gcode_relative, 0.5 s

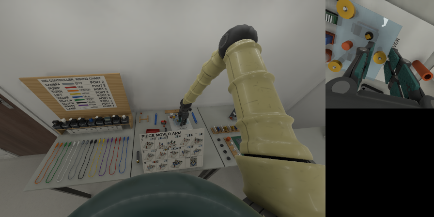R 725 -237 69, 0 0 -100, -98 -20 0, 31. Base. Head -5 45. Camera 131 -8 855, 70 -6 -71, -9 -100 0

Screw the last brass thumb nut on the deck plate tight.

G91 G1 X0.7 Y-0.6 Z1.2 A-0.4 B0.1 C52.3 S31.1
